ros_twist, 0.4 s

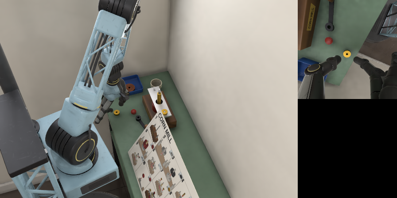R 349 304 67, 0 1 -100, -98 -18 0, 36, tips 0 -31 176, 30 125 157, 0 29 178, -30 125 157. Camera -52 -772 1482, 30 56 -77, 88 -48 -1

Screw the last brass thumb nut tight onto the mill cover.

twist: {linear: {x: 0.002, y: 0.001, z: -0.088}, angular: {x: 0.00, y: 0.00, z: 0.00}}
gripper: {position: 0.036}
thumb: {thumb_x: 0.000, thumb_y: 0.000, thumb_z: 0.000}
index: {index_x: 0.000, index_y: 0.000, index_z: 0.000}
middle: {middle_x: 0.000, middle_y: 0.000, middle_z: 0.000}
ring: {ring_x: 0.000, ring_y: 0.000, ring_z: 0.000}
